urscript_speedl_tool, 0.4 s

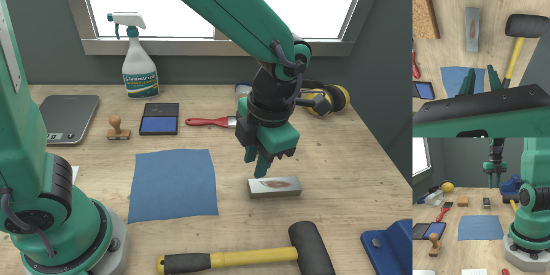R 102 368 302, 1 100 0, 36 0 -93, 28. Camera 514, 2 70 71, 100 -3 0

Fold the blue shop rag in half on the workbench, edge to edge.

speedl(in_tool([-0.122, 0.000, 0.131, 0.01, 0.01, 0.44]), a=5)
rq_move(189)
